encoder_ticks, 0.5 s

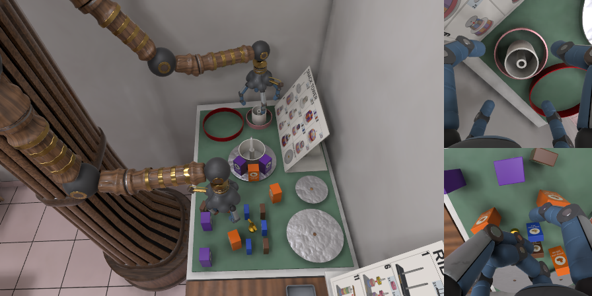R joints 16 -3 -19 96 -1 -93 -34, 515 -203 150, 0 1 -100, 80 61 0, 0, tips 0 19 150, 37 0 179, 0 -24 109, -37 0 179. L joints -1 24 24 63 -9 -85 78, 687 384 148, 0 0 -100, 14 -99 0, 136, tips 0 78 178, 78 0 179, 0 -78 179, -78 0 179. Torso joints 702. Base. Camera 602 -698 1195, -8 60 -79, 100 0 -9
2228,2011,1827,3145,2041,988,1664,0,0,19,150,37,0,179,0,-24,109,-37,0,179,2032,2322,2319,2766,1943,1077,2935,136,0,78,178,78,0,179,0,-78,179,-78,0,179,702,0,0,2048

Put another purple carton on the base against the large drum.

2360,1922,1907,3208,2019,1011,1792,0,0,28,138,37,0,180,0,-26,113,-37,0,179,2032,2322,2319,2763,1941,1080,2936,137,0,78,178,78,0,179,0,-78,179,-78,0,179,703,0,0,2048
